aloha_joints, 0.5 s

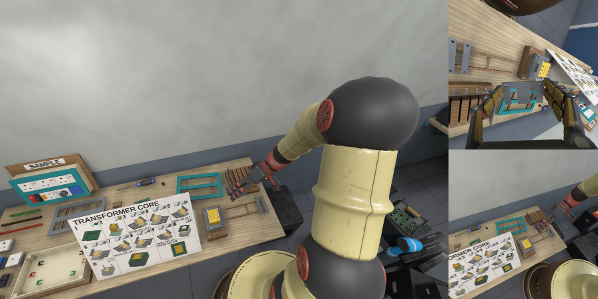R joints 19 8 22 121 43 51 -75, 423 17 934, -1 56 -83, -35 77 53, 96. Torso joints 186. Base. Camera 52 173 1675, 64 -15 -75, -22 -97 0
[0.340, 0.148, 0.388, 2.111, 0.751, 0.883, -1.306, 0.72, 0.186, 0.000, 0.000, 0.000]

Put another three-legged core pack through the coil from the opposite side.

[0.249, 0.057, 0.417, 2.169, 0.673, 0.751, -1.498, 0.69, 0.186, 0.000, 0.000, 0.000]
